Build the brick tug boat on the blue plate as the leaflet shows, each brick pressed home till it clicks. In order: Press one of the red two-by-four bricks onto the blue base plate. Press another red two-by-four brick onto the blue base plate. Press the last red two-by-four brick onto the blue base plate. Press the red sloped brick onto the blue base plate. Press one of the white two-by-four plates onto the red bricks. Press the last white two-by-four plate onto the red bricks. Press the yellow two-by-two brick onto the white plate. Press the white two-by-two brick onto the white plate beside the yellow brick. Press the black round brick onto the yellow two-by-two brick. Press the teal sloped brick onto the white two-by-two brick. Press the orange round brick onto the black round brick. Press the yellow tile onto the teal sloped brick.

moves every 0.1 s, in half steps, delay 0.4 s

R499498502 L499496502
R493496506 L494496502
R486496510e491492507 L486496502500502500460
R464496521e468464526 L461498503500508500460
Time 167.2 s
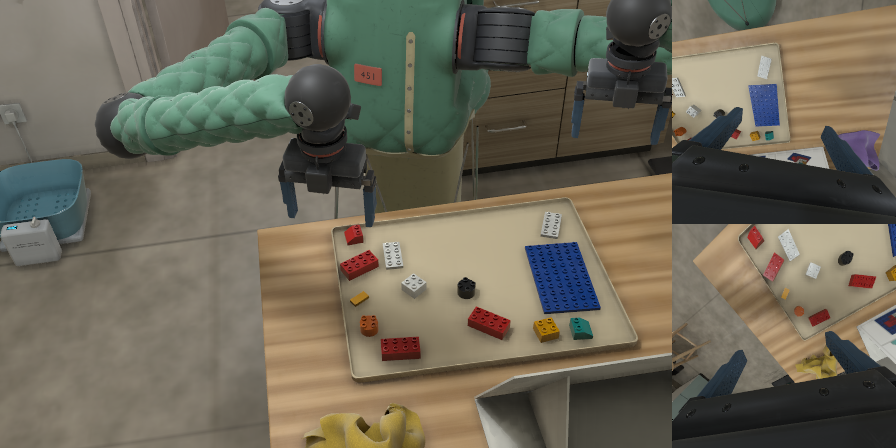C543 R482709468499600501597501476110e390707538 L596708505500600500597500475110e691709566

R436496537e434444554 L430498501500516500460
R410496550e416426578 L400496499499522498472
R394496559e409414598 L381494498498524501500
R396496559e420424600 L375496498500526500500
R408496551e435464579 L377500498500526500500
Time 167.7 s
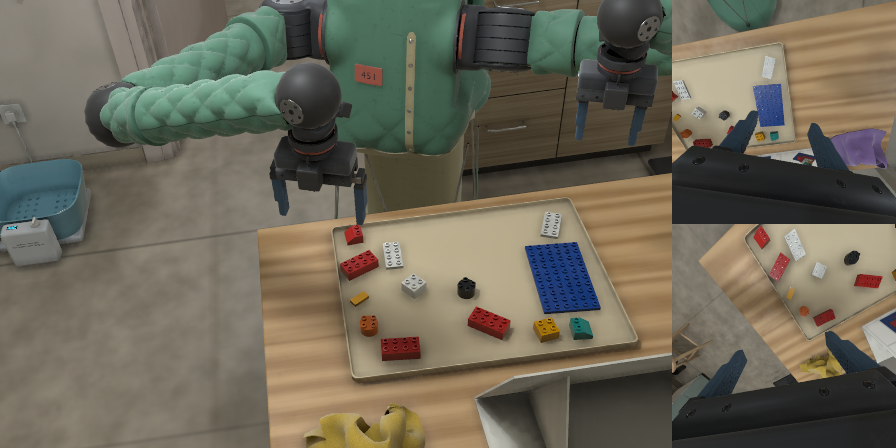C543 R475709473498600501597502476110e381699546 L588708505500600500595500469049e688705560

R434496537e457498546 L376500494501528502500
R460498522 L374500494501528502500
R484498509 L374514496498526501500
R495498505 L374538496498528501500e405484421
L374564496501528502500e403496423
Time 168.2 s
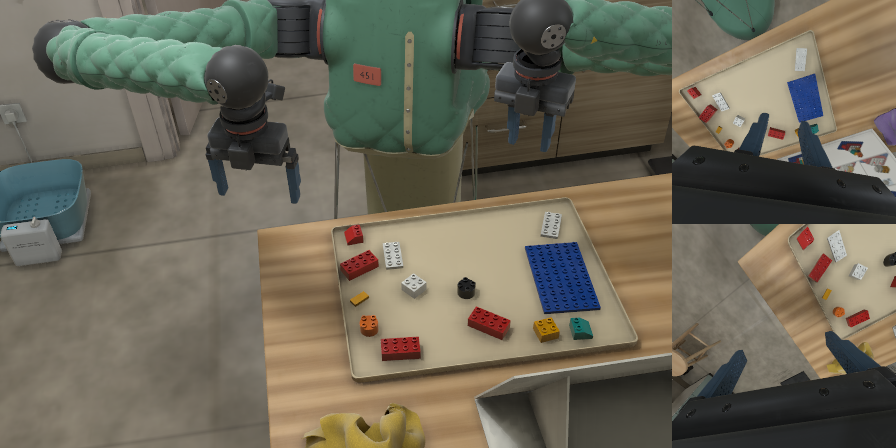C543 R452709485499600501597501476110e362684567 L559708504501600500586499450042e674694544

L374586496501526502500e402512424
L374602496498526501500e395526422
L377606498498526501500e389534425
L385604497499526502500e396542434
L396608498499524502500e403548442
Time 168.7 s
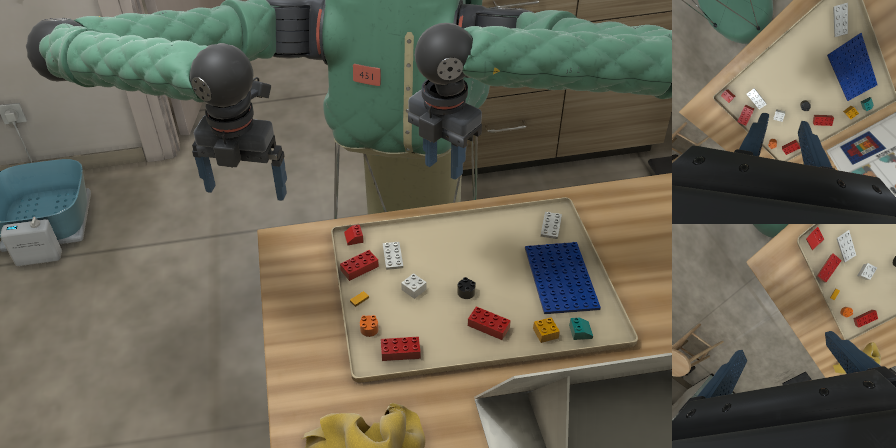C543 R448709487499600501597502476110e358685571 L520722502501600501568500427042e643688519

L425604498499516502500e427552456
L460594499499508502500e456554471
L485574500e482546482
L499546502
L501520502
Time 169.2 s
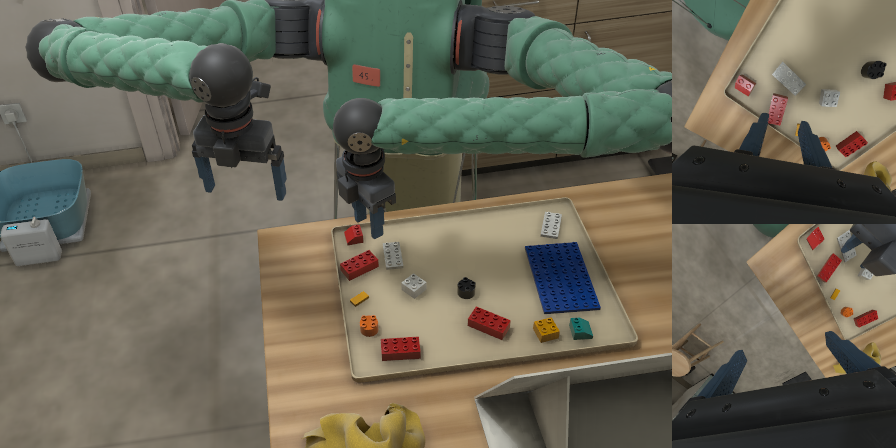C543 R448709487499600501597501476110e358685571 L493748501501600500552499415042e621695505

L501506502500500500500
hold
hold
hold
hold
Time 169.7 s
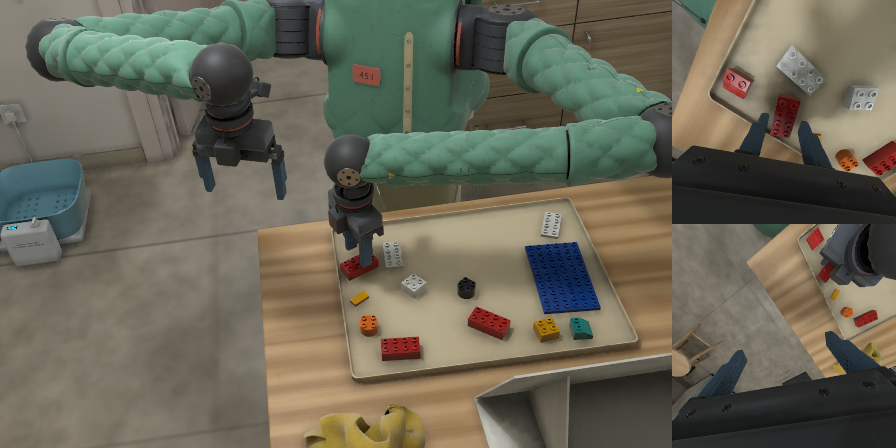C543 R448709487499600501597501476110e358685571 L489763501500600500550500413042e616703501

hold
R503494503 L501496502
R504494505 L503494503
hold
L501496502
R501496502
hold
L501500502
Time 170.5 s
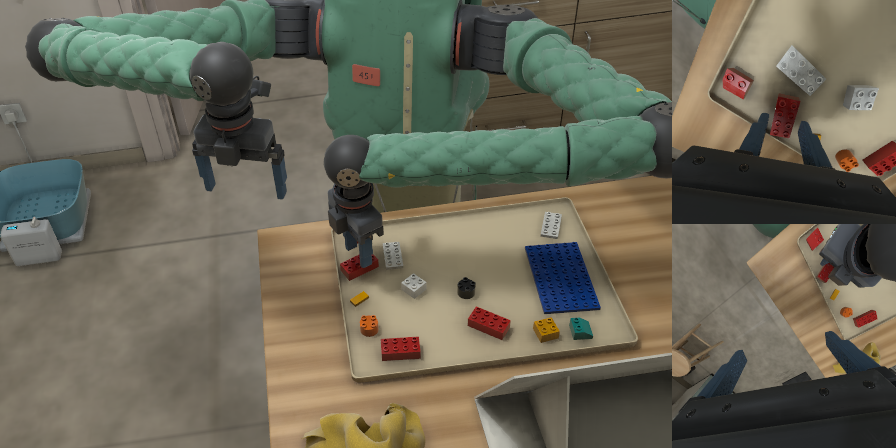C543 R448709487499600501597501476110e358685571 L489763501500600500550500413042e616703501

L501504502
L501514502
L500524500
L500526500
L501518502
L501508502
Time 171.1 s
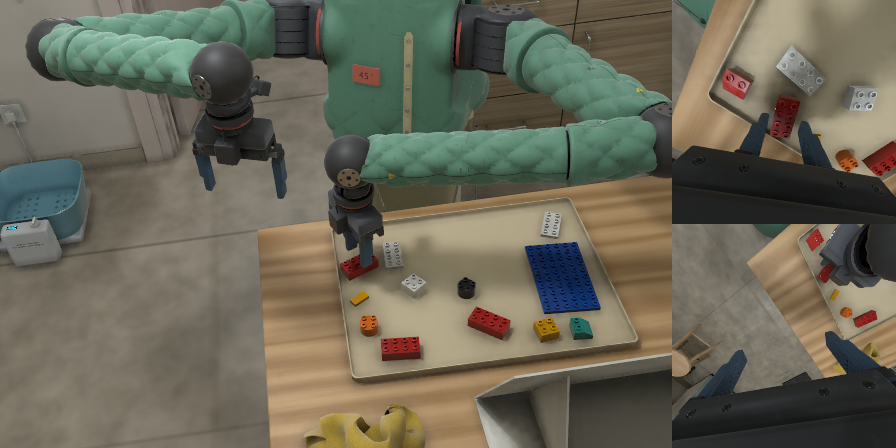C543 R448709487499600501597501476110e358684571 L489763501500600500550500413042e616703501

L501502502
hold
L501498502500500500486
hold
hold
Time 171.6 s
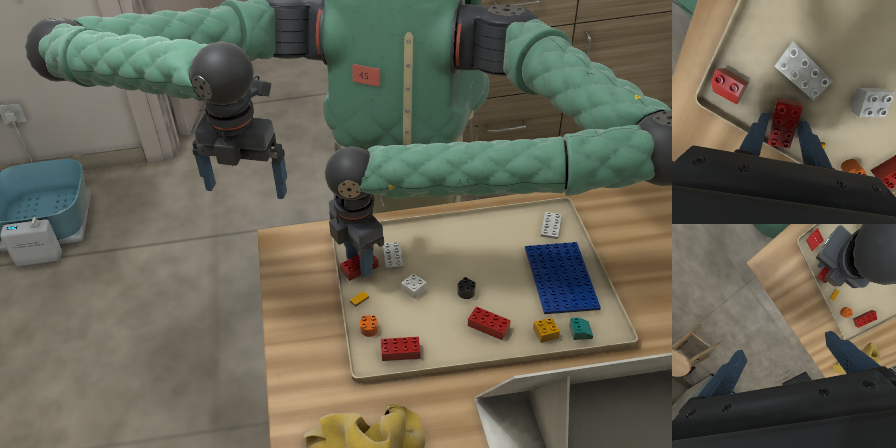C543 R448709487499600501597501476110e358684571 L489769500500600500550500413042e616706500

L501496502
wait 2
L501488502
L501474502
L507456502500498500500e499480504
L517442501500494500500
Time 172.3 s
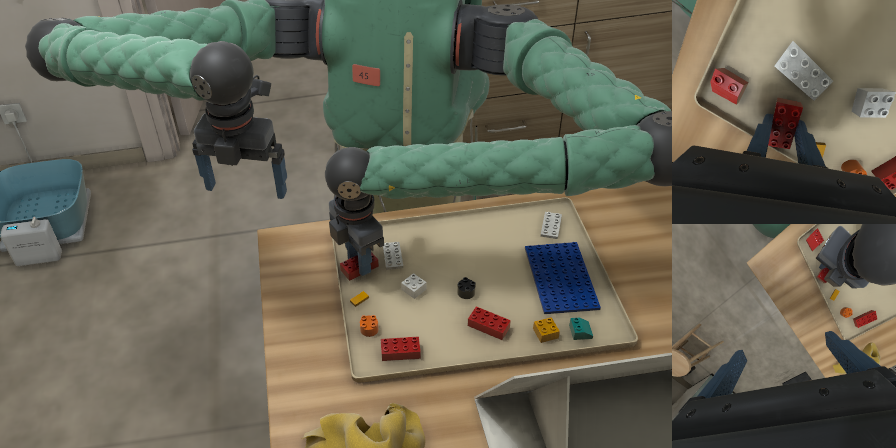C543 R448709487499600501597501476110e358684571 L489769500500600500550500413031e616706500

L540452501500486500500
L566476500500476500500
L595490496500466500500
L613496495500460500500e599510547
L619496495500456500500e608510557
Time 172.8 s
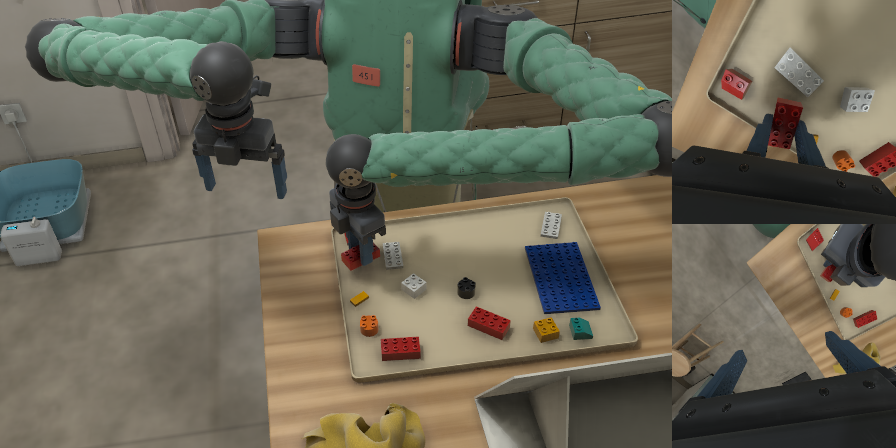C543 R448709487499600501597501476110e358684571 L491761500500600500552500414031e617702502

L617494496500456500500e602516560
L620496497499456498500e602522565
L618498498499458498500e596524568
L618498498502458499500e592526574
L616498498502458499500e584528576
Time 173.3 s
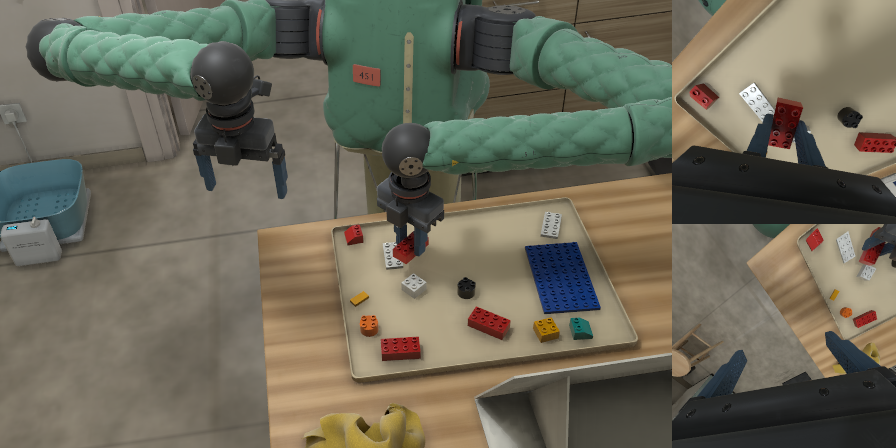C543 R448709487499600501597501476110e358685571 L520758499500600500579500439031e648703518

L615498496499456498500e578530578
L613498497499456498500e572528579
L597496497499464498500
L577498499500472500500
L546514500500482500500
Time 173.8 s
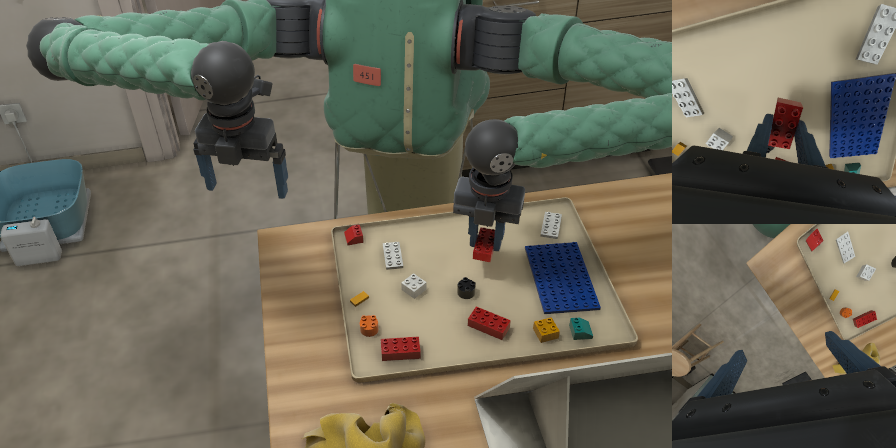C543 R448709487499600501597502476110e358685571 L549758498500600500596500471031e670708535

L523528500
L506528500499498498500
L501520502
L499510502
L499502502
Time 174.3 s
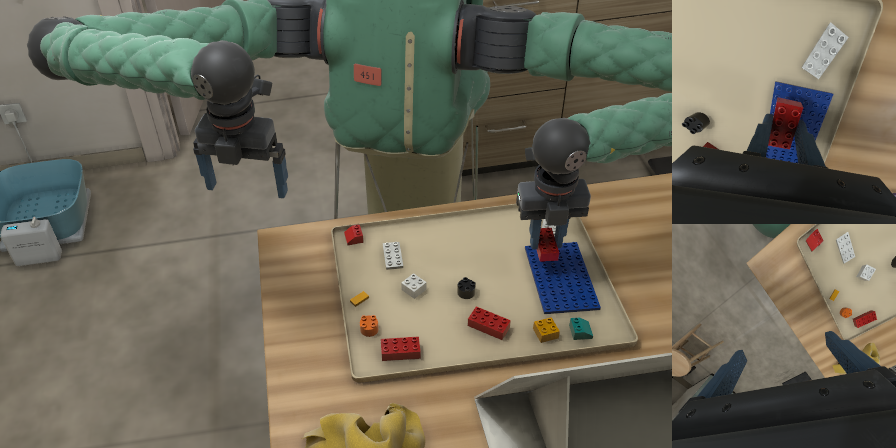C543 R448709487499600501597502476110e358685571 L574760496499600500600501502031e686716555

hold
hold
hold
hold
hold
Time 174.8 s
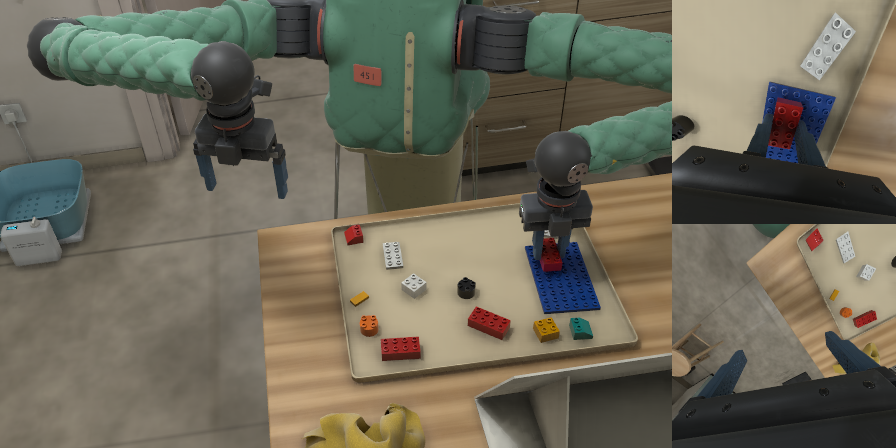C543 R448709487499600501597502476110e358685571 L574765496500600500600500503031e686717555

L497496503
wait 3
L498502501500500500490
L500506500500498500490
L501506502500498500490
L501504502
L499502502
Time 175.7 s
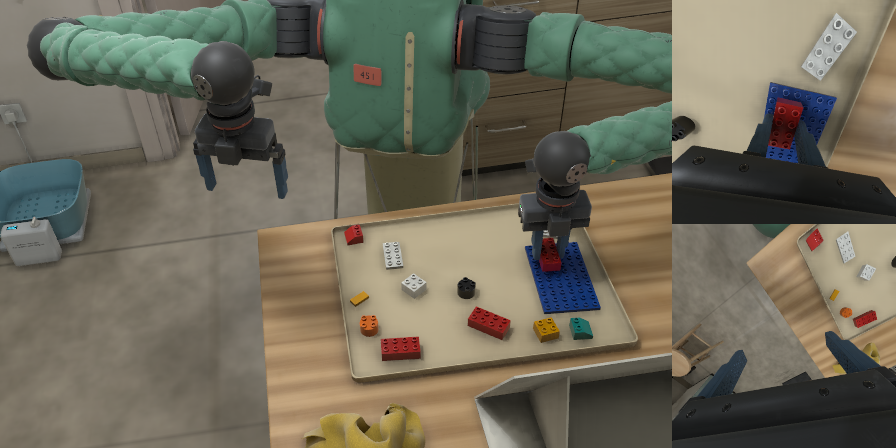C543 R448709487499600501597502476110e358685571 L574765496500600500600500503031e686717555

hold
hold
hold
hold
L501500502
L501498504
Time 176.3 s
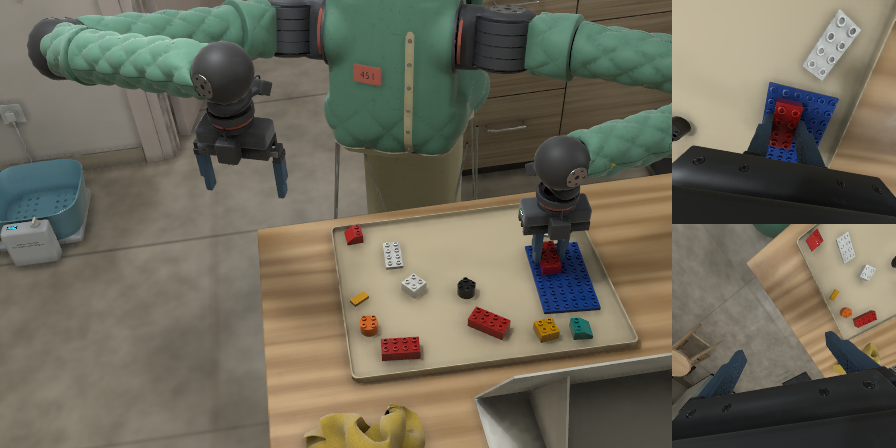C543 R448709487499600501597502476110e358685571 L574767496500600500600500504030e686718555

L502498501
hold
L500500500
L498500499
L498506501
L499514502
L499520502
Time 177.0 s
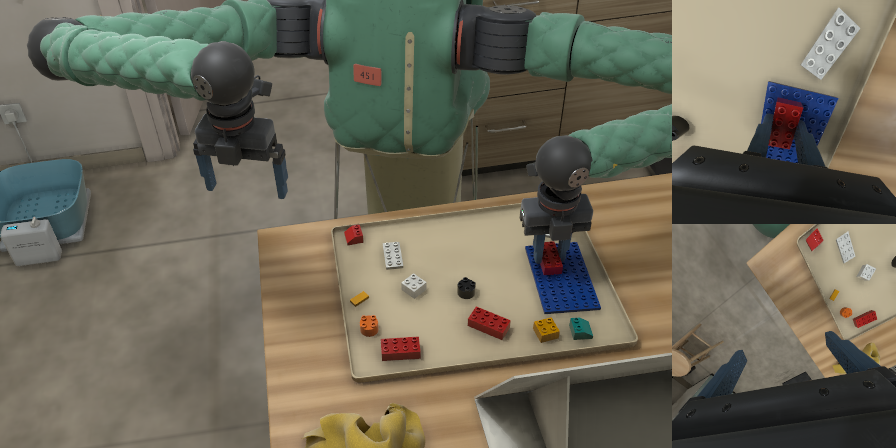C543 R448709487499600501597502476110e358685571 L575767496500600500600500504030e687718555

L499524502
L499522502
L499520502
L499510502
L499502502
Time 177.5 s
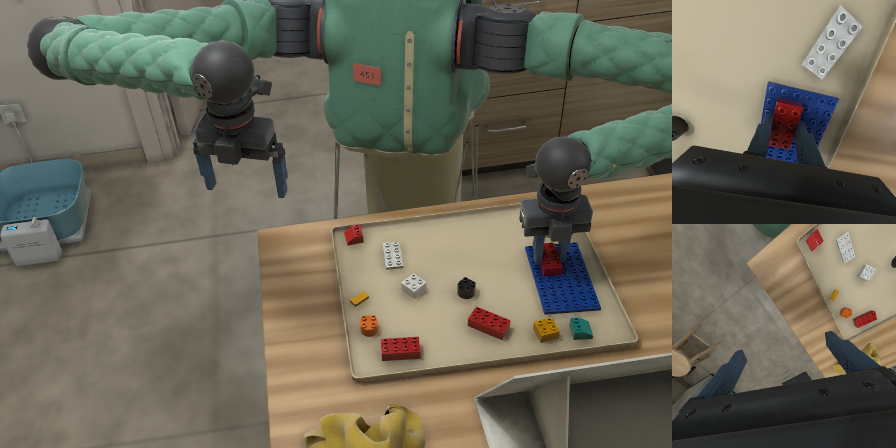C543 R448709487499600501597502476110e358685571 L575768496500600500600500504030e687718555

L499498502
hold
hold
hold
L499498502500500500514
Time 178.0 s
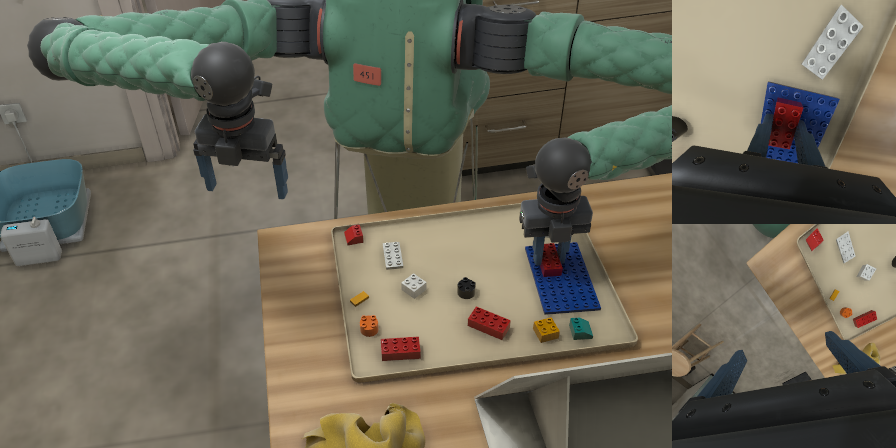C543 R448709487499600502597502476110e359685571 L575768496500600500600500504030e687719555

L499498502500500500511
hold
hold
hold
L499488502e493492491
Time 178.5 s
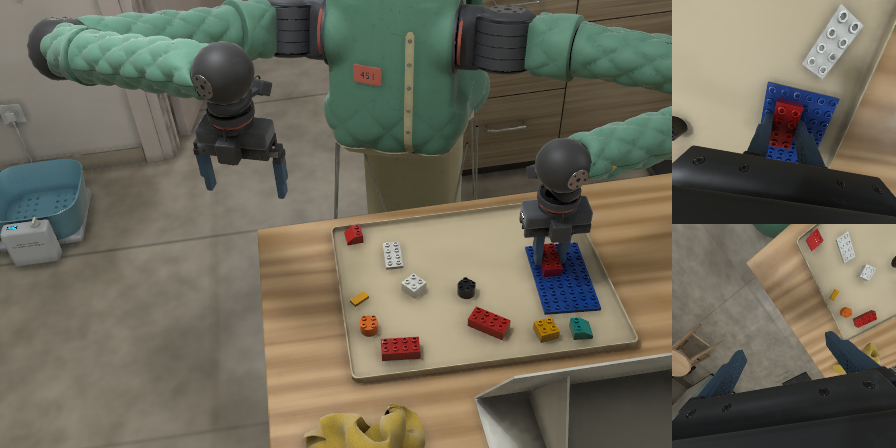C543 R448709487499600501597502476110e358685571 L575768496500600500600500504030e687719555

L499474502500500500532e493488491
L493450498500502500500e490482486
L487434491500506500500
L470440473500516500500
L452458455499526498500
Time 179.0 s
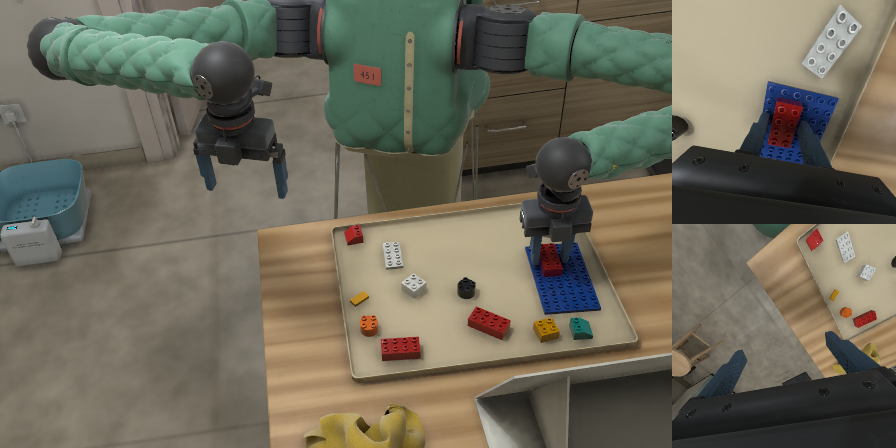C543 R448709487499600501597502476110e358685571 L575766496500600500600500504041e687718555

L434480437499534498500
L422492422500542500500e423472412
L418498417500544500500
L421496420498542501500
L428500431498538501500
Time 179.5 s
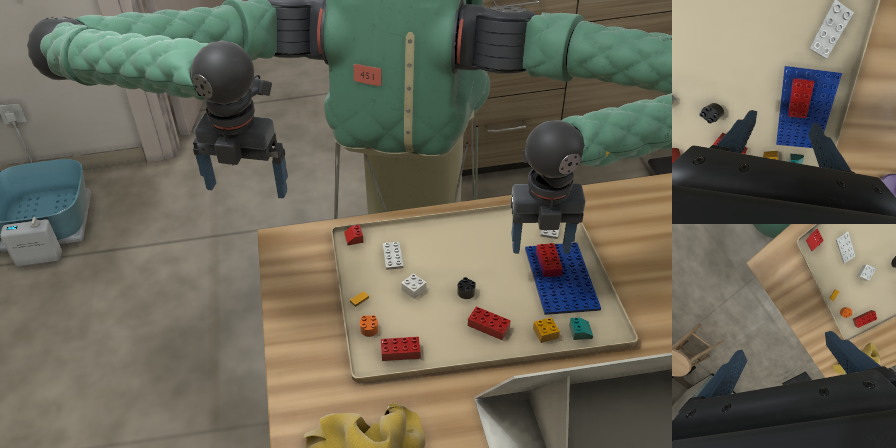C543 R448709487499600501597502476110e358685571 L565753486501600500599499485073e677711543

L443508445498532501500
L465524466498520501500e461508465
L483540484e475510478
L497536497498502501500
L498524501
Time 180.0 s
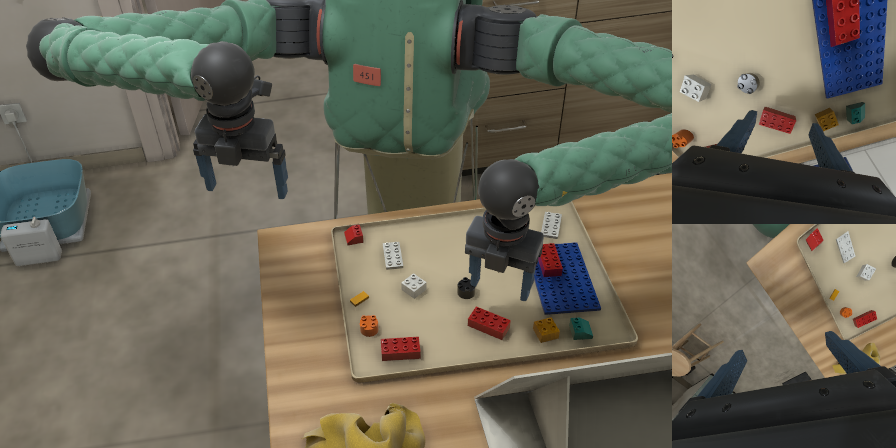C543 R448709487499600502597502476110e358685571 L545755465501600501587500450073e658707524

L499510502
hold
hold
hold
hold
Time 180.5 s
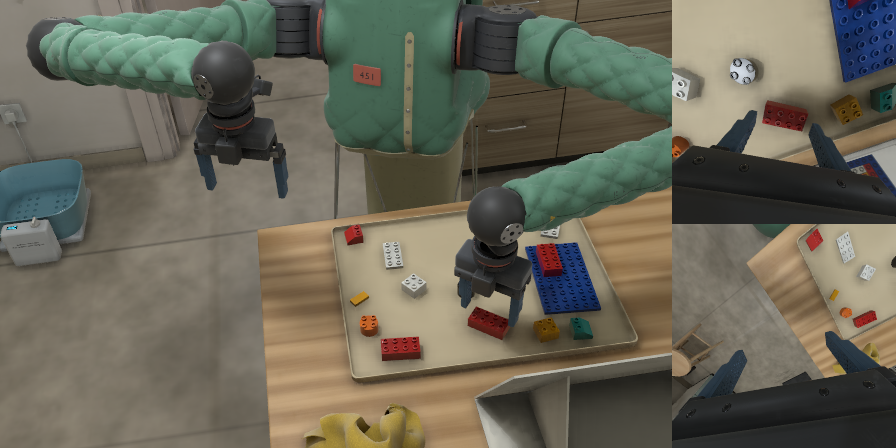C543 R448709487499600501597502476110e358684571 L543763463500600500585500447073e656709522

hold
L501502502
L501508502500502500500
L501518502
L501524502
L501522502
L499512502
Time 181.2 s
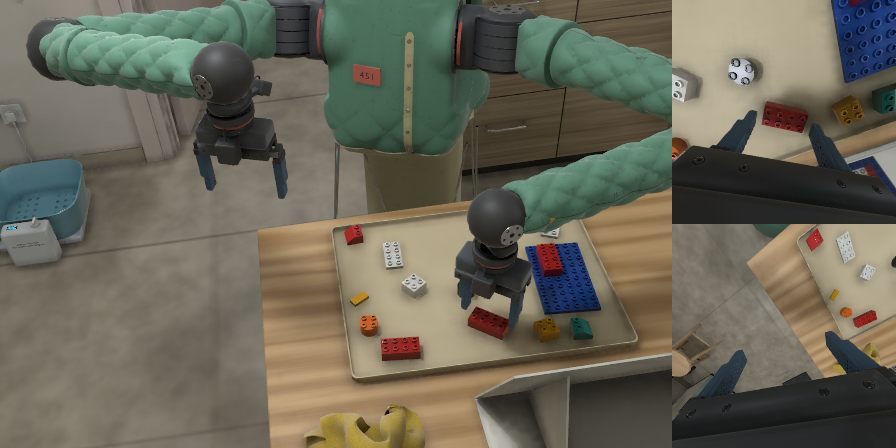C543 R448709487499600501597502476110e358685571 L543764463500600500584500446073e656710522

hold
L499498502
L499496502500500500487
hold
hold
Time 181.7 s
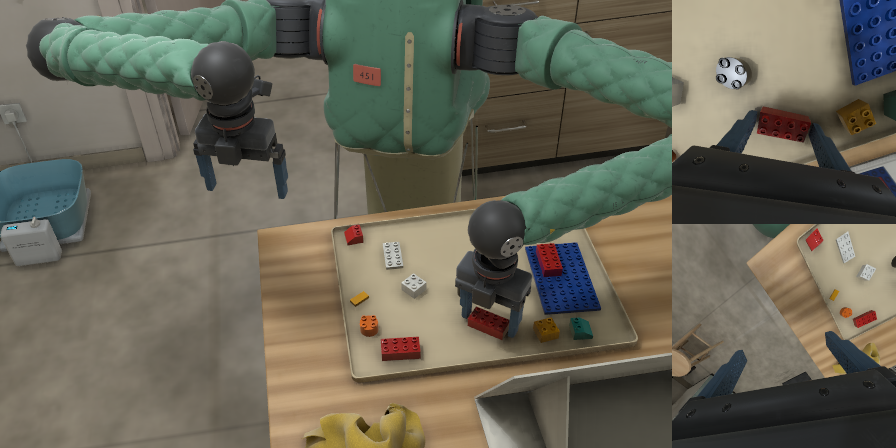C543 R448709487499600501597502476110e358685571 L543769463500600500584500446073e656712522

hold
hold
L499496502500500500496
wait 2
L501488502499502498507
L504474505
L513452515500510500500
L529438527500522500500e522484521
L553448547500536500500e542492538
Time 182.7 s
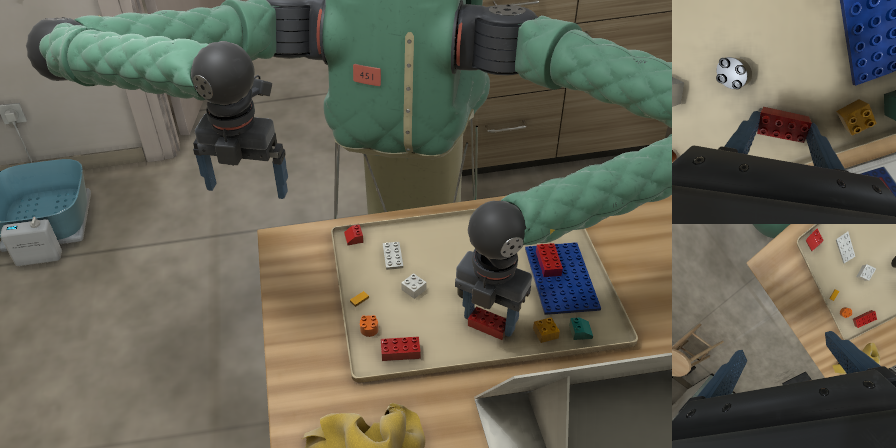C543 R448709487499600501597502476110e358685571 L543769463500600500584500446063e656712522

L572466565500550500500e561508555
L586484575500558500500e572518569
L589494579502562499500
L589498581502564499500
L584498576499560498500
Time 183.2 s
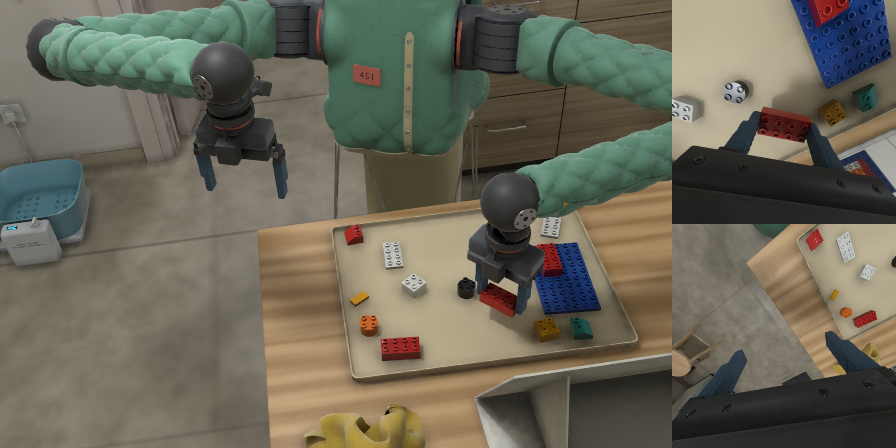C543 R448709487499600501597501476110e358685571 L550758469500600500574500433063e663709528

L575496568499554498500
L556496553501542498500
L535500534502526499500
L516506514502512499500
L505512505
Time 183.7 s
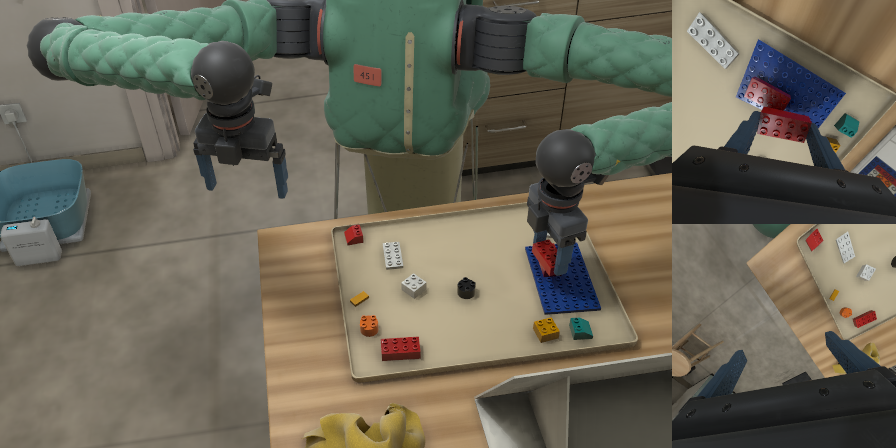C543 R448709487499600501597502476110e358685571 L574757490500600499525499403063e684716552

L501516502
L499510502498500501500
hold
hold
hold
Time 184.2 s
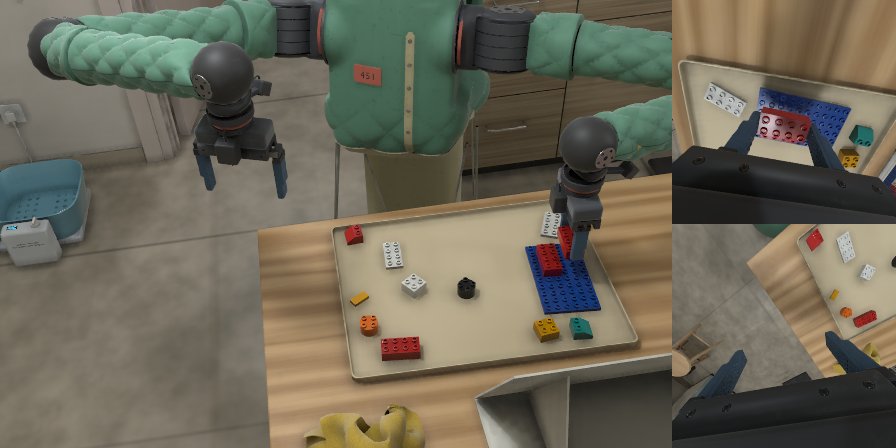C543 R448709487499600501597501476110e358685571 L583758497500600500503500400063e690720562

hold
L498502501500500500490
L498510501
L498520501
L498526501e496500493
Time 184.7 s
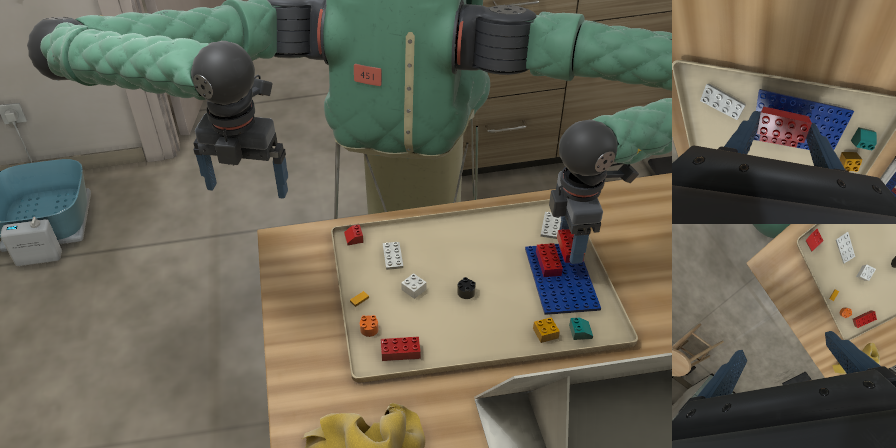C543 R448709487499600501597502476110e358685571 L583760497500600499503499400063e691721562

L499524502
L497514503
hold
hold
hold
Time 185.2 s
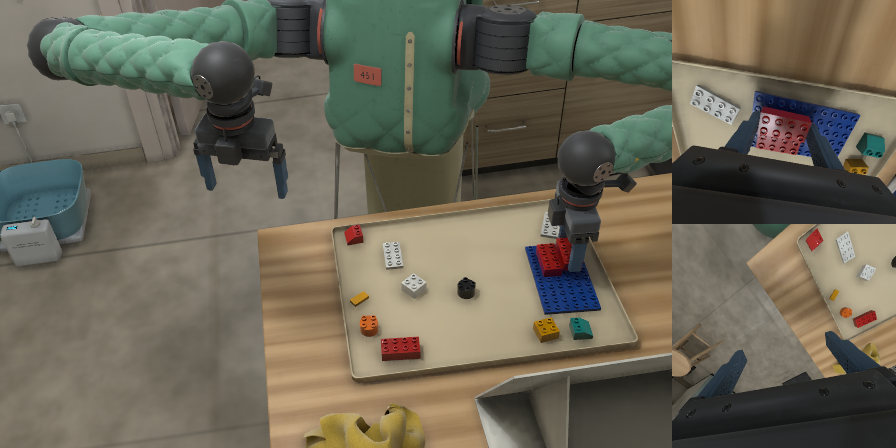C543 R448709487499600501597502476110e358685571 L583766497500600500503500400062e691721562

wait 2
L496500501
L496500499
L496502499
L496502501
L496508501
L496516501
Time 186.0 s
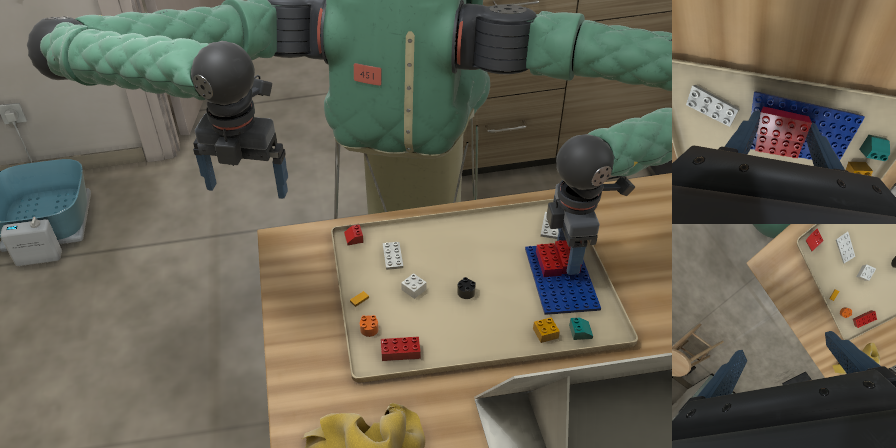C543 R448709487499600501597502476110e358685571 L582767497500600500503500400062e691721562

L498522501
L498526501
L498524501
L498522501
L498512501
